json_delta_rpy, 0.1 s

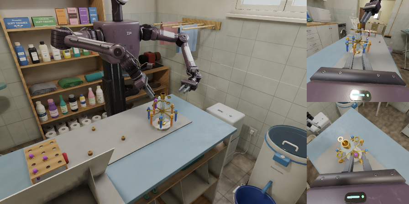R 584 -108 1061, 35 45 -82, 76 -65 -2, 25. L 536 190 975, 25 -95 -16, -97 -25 0, 25. Base. Camera 1290 -660 1521, -68 54 -49, 62 79 1

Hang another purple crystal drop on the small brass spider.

{"right": {"position": {"x": -1.0, "y": -26.9, "z": -0.7}, "rotation": {"roll": -0.6, "pitch": 1.6, "yaw": -3.3}}, "left": {"position": {"x": -0.4, "y": 0.2, "z": 0.2}}}
